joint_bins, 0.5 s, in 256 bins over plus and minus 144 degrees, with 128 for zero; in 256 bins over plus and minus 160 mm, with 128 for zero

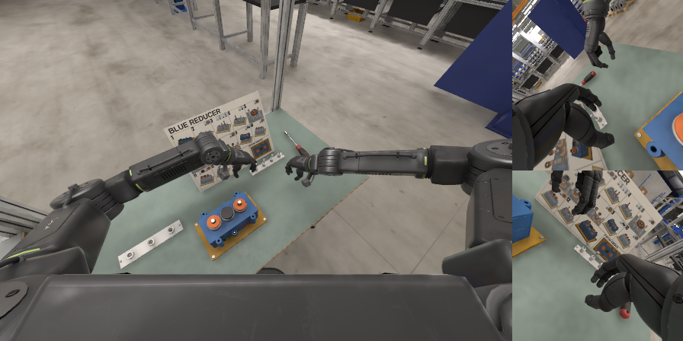R joints 82 50 -117 109 38 -32 54, 486 -146 981, 0 0 -100, 81 59 0, 22, tips 13 22 105, 20 57 105, 5 57 105, -8 34 56, -18 33 50. L joints 49 37 -67 104 58 -56 0, 480 43 1011, -1 0 -100, -50 86 0, 50, tips 12 -8 105, 20 -71 105, 6 -70 105, -8 -34 55, -18 -33 50. Torso joints 892. Base. Head 0 56. Camera 125 0 1550, 56 0 -83, 0 -100 0

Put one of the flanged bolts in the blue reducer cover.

128 128 128 128 128 128 128 67 128 128 128 128 128 128 128 128 128 128 128 128 128 128 128 128 118 130 116 114 126 144 160 128 128 128 128 128 128 128 128 128 128 128 128 128 128 128 128 128 128 128 128 128
